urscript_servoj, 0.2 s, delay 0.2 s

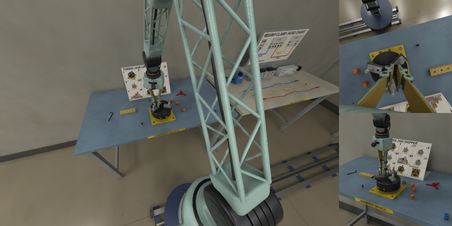R joints -10 33 116 0 31 32, 696 120 146, 0 0 -100, 37 93 1, 12. Torso joints 167. Camera 56 190 745, 65 -17 -74, -26 -97 0
servoj([-0.1766, 0.5814, 2.0159, 0.0087, 0.5419, 0.5508])
rq_move(237)
set_torso([0.167])

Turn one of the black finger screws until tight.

servoj([-0.1743, 0.5760, 2.0285, -0.0074, 0.5337, 1.2090])
rq_move(255)
